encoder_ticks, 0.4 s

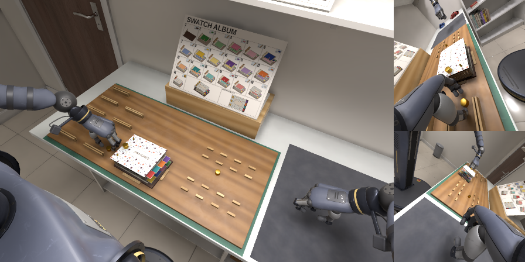R joints 69 74 -80 77 125 -79 -94, 465 -434 115, 0 0 -100, 0 100 0, 17, tips 17 24 107, 17 69 107, 6 43 74, -10 40 66, -21 39 60. L joints 68 80 -98 112 108 -38 -58, 392 297 41, 0 1 -100, -31 95 1, 35, tips 15 -22 124, 23 -72 125, 6 -72 125, -10 -40 66, -21 -39 59. Torso joints 707. Base. Camera 92 -241 748, 58 29 -76, 48 -87 3
2839,2886,1132,2926,3465,1147,976,17,17,24,107,17,69,107,6,43,74,-10,40,66,-21,39,60,2821,2963,933,3327,3281,1612,1386,35,15,-22,124,23,-72,125,6,-72,125,-10,-40,66,-21,-39,59,707,0,0,2048

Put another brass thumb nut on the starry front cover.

2839,2886,1132,2926,3465,1147,976,17,17,23,107,17,69,107,6,43,74,-10,40,65,-21,39,59,2805,2956,929,3315,3288,1633,1369,25,15,-27,124,23,-66,125,6,-66,125,-10,-40,66,-21,-39,59,707,0,0,2048
